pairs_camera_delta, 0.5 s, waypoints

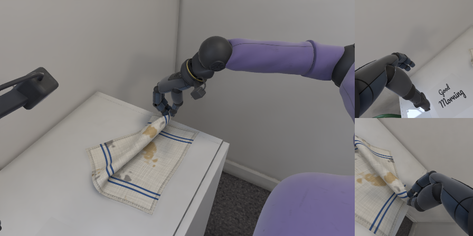R -22 -19 711, -3 74 67, -92 -27 27, 0, tips 17 31 106, 26 42 106, 7 42 106. L -214 76 263, -6 73 68, 89 34 -29, 83, tips 17 11 104, 26 -92 107, 7 -92 107. Camera 1324, 6 -73 -68

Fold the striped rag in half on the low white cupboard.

R: position x=+13 y=+25 z=+17 rotation rx=+0.0 ry=+0.5 rz=-0.5 thumb thumb_x=+4 thumb_y=+27 thumb_z=-12 index index_x=+0 index_y=-17 index_z=-10 middle middle_x=+0 middle_y=-10 middle_z=-5 | L: position x=+0 y=+0 z=+0 rotation rx=+0.1 ry=+0.0 rz=+0.0
